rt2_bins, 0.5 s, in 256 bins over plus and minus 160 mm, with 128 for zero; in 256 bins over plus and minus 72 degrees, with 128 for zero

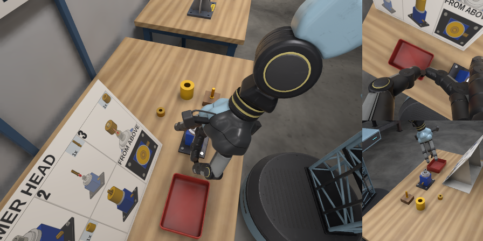R 659 128 178, 36 17 -92, 22 -97 -10, 6, tips 0 -15 175, 30 102 174, 0 14 178, -30 94 177. Camera 696 323 618, 2 -57 -82, -100 -6 2

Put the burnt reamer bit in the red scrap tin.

0 131 166 90 117 132 137 255 128 128 128 128 128 128 128 128 128 128 128 128
